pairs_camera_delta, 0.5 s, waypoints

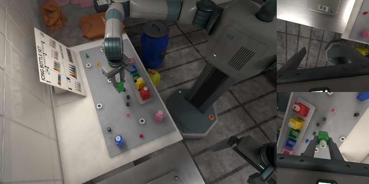R -108 -49 820, -3 50 87, -74 57 -35, 40. L 333 252 529, -2 49 87, -69 -64 34, 128. Base. Camera 876, 2 -49 -87

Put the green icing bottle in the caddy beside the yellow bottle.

R: position x=+89 y=-110 z=+60 rotation rx=-0.1 ry=+9.8 rz=+15.7 grip=-8 | L: position x=+0 y=+0 z=+0 rotation rx=-0.1 ry=+0.0 rz=+0.0 | base forward=+0 left=+0 turn_left=+0.0
